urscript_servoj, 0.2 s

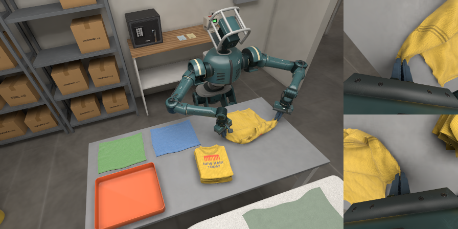R joints 72 49 -79 108 -96 82 -141, 436 -171 828, 0 17 -98, 32 -93 -17, 3. L joints 75 59 -83 110 -94 79 12, 426 226 827, 1 -17 -98, -63 -77 13, 3. Torso joints 321. Base. Camera 1179 -643 1818, -72 14 -68, 27 96 -9
servoj([1.2638, 0.8548, -1.3866, 1.8809, -1.6804, 1.4368, -2.4695]) # right
rq_move(249) # right
servoj([1.3041, 1.0251, -1.4481, 1.9256, -1.6321, 1.3802, 0.2028]) # left
rq_move(247) # left
set_torso([0.321])
set_base([0.000, 0.000, 0.0000])

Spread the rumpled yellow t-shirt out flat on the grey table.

servoj([1.2586, 0.8669, -1.3881, 1.9120, -1.6849, 1.4366, -2.4509]) # right
rq_move(255) # right
servoj([1.2983, 1.0455, -1.4486, 1.9630, -1.6366, 1.3781, 0.2195]) # left
rq_move(255) # left
set_base([0.000, 0.000, 0.0001])
